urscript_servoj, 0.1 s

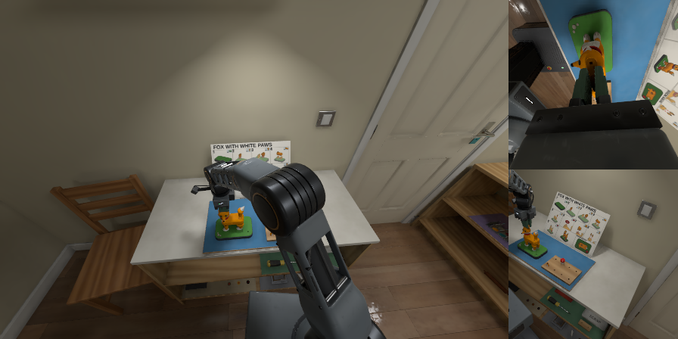R joints -40 33 91 0 55 -59, 443 318 180, 0 -1 -100, 99 15 0, 10. Torso joints 505. Base. Camera 24 171 761, 75 4 -66, 6 -100 0
servoj([-0.6943, 0.5820, 1.5959, -0.0043, 0.9684, -1.0262])
rq_move(229)
set_torso([0.505])
set_base([0.000, 0.000, 0.0000])

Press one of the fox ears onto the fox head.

servoj([-0.6935, 0.5941, 1.6014, -0.0044, 0.9515, -1.0267])
rq_move(255)
